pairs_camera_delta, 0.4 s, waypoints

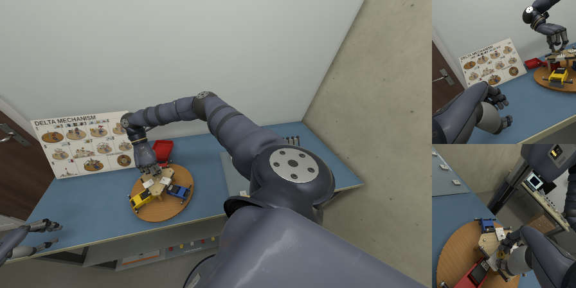R -262 113 635, 1 69 72, 46 64 -62, 15, tips 15 32 125, 24 62 126, 6 62 126, -10 41 66, -22 40 59. L -545 305 485, 27 34 90, 19 90 -40, 20, tips 15 -30 124, 21 -64 126, 4 -64 125, -12 -65 122, -27 -67 110. Base. Head -55 46. Camera 661, 0 -70 -72

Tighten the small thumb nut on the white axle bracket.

R: position x=+0 y=+0 z=+1 rotation rx=+0.6 ry=+26.2 rz=+27.3 grip=-15 thumb thumb_x=+2 thumb_y=+24 thumb_z=-9 index index_x=-2 index_y=-11 index_z=-4 middle middle_x=-1 middle_y=-11 middle_z=-5 ring ring_x=+0 ring_y=+0 ring_z=-3 little little_x=+1 little_y=+0 little_z=-3 | L: position x=+0 y=+0 z=+0 grip=-1 thumb thumb_x=+0 thumb_y=+0 thumb_z=+0 index index_x=+0 index_y=+0 index_z=+0 middle middle_x=+0 middle_y=+0 middle_z=+0 ring ring_x=+0 ring_y=-1 ring_z=+0 little little_x=+0 little_y=-1 little_z=+0 | base forward=+0 left=+0 turn_left=+0.0
